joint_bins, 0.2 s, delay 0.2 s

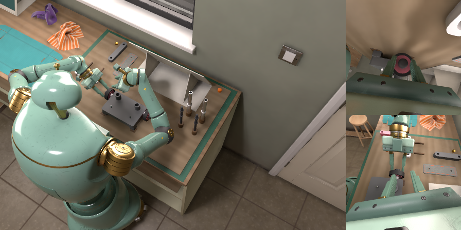R joints 60 11 -46 105 -140 101 109, 455 81 955, -4 72 -70, 95 25 21, 38. L joints 42 56 -44 116 114 -75 -29, 426 151 851, 1 -71 -71, 100 1 1, 38. Torso joints 259. Base. Camera -167 -631 2248, 41 25 -88, 52 -85 0

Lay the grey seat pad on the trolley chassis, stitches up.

131 135 133 125 136 131 120 88 131 134 131 129 137 124 127 87 128 128 128 128
